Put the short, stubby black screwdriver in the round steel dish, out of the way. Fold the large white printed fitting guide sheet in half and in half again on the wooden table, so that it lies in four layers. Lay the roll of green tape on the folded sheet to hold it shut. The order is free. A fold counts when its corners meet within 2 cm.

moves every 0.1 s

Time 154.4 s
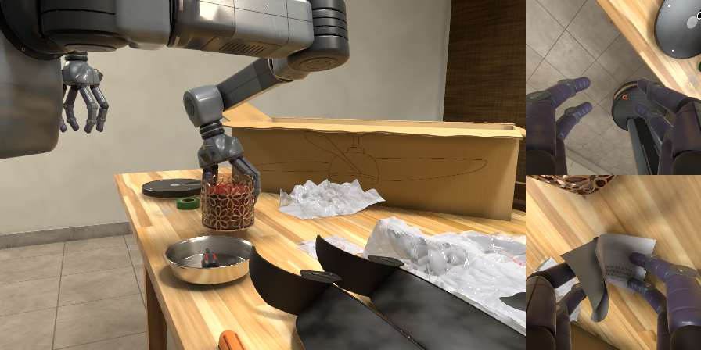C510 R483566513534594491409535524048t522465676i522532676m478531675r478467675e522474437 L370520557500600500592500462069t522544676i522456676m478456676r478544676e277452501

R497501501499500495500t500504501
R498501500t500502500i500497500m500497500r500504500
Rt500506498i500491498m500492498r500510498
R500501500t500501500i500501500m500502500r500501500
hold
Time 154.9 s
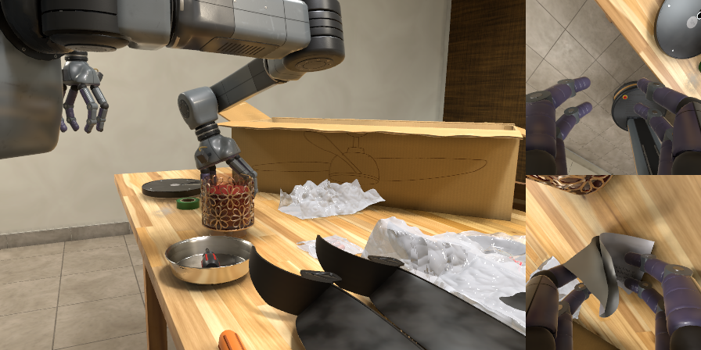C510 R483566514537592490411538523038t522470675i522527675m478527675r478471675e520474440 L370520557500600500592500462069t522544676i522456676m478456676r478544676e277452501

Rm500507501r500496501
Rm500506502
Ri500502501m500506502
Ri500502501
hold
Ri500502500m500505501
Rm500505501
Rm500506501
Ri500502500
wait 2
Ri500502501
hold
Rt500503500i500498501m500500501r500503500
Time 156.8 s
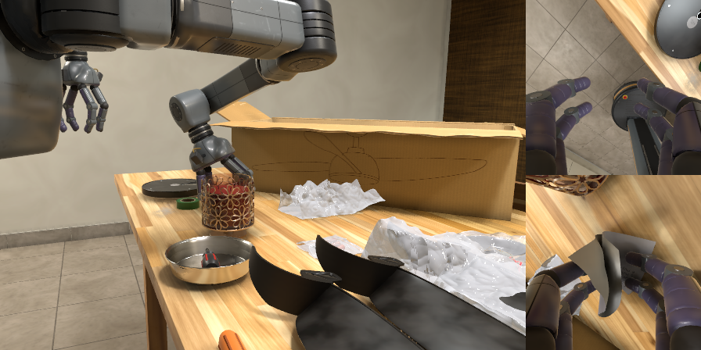C510 R481566514543589488414545523035t522473676i522527675m478527675r478470676e517474444 L370520557500600500592500462069t522544676i522456676m478456676r478544676e277452501

R497503500499500498500i500496501r500508500
R497503500500500500500t500503501m500498502r500504501
R498503500t500504500i500497501m500497501r500505500
R499502500500500501500i500497500m500497501r500506500
R500502500t500503499i500496499m500497499r500507498
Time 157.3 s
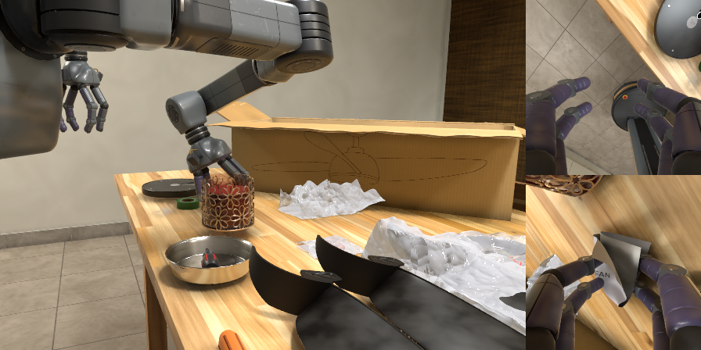C510 R480567514544589488414545523022t522479676i522520676m478521675r478475677e516474446 L370520557500600500592500462069t522544676i522456676m478456676r478544676e277452501

Rt500506498i500491497m500493497r500512496
Rt500509497i500488496m500489496r500515495
hold
hold
Rt500502500i500498500m500496500
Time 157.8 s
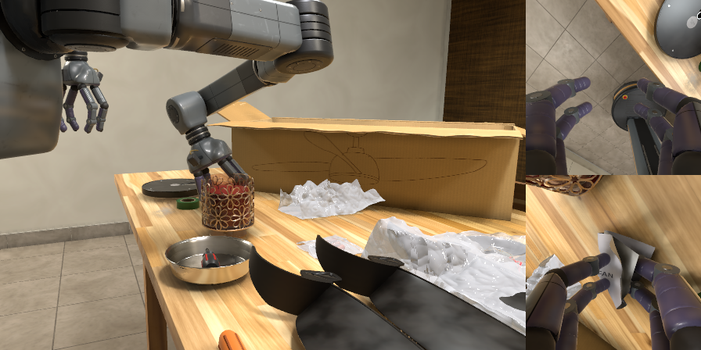C510 R480567514544589488414545523003t522487673i522509672m478513673r478485674e516474446 L370520557500600500592500462069t522544676i522456676m478456676r478544676e277452501

Rt500500501i500501501m500499501r500503500
Rt500499501i500502502m500500501r500502500
Ri500502501r500501500
Rt500499501i500503501m500501501r500501500
Rt500499501i500503501m500502501r500500501
R501501499500500501500t500499501
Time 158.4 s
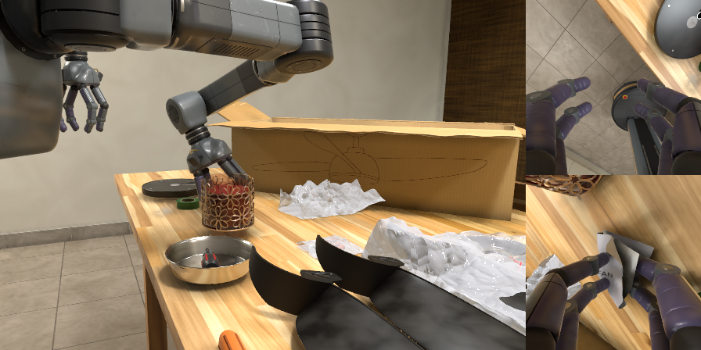C510 R480567514544589488414545522008t522486675i522513674m478513674r478485675e516474446 L370520557500600500593500462069t522544676i522456676m478456676r478544676e277452501

R501500499502500506500t500498500i500503501m500503501r500499500
R501498499503500511500t500496500i500505501m500505501r500497500
R501498500503500513500t500493501i500508501m500508502r500494501
R499499500503500514500t500495501i500506501m500505501r500495501
R498500501503500512500t500494501i500507501m500507501r500492501
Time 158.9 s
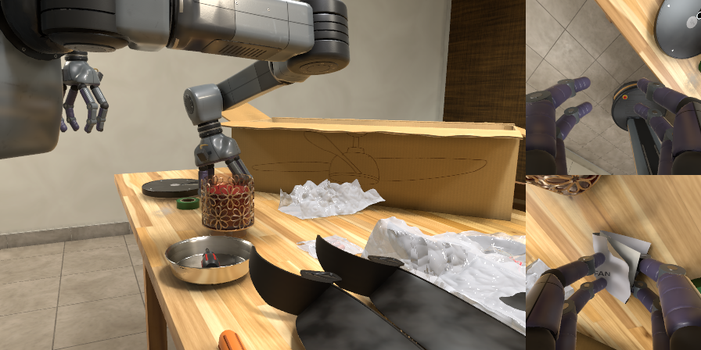C510 R479566515524597493406525524022t522479676i522520676m478520676r478479676e522475436 L370520557500600500592500462069t522544676i522456676m478456676r478544676e277452501

R497501501503500509500t500497500i500504500m500504500
R497501501502500507500t500495500i500506500m500506500r500492500
R497502501502500506500t500497500i500503500m500503500
R497503500501500504500
R498504500i500501500
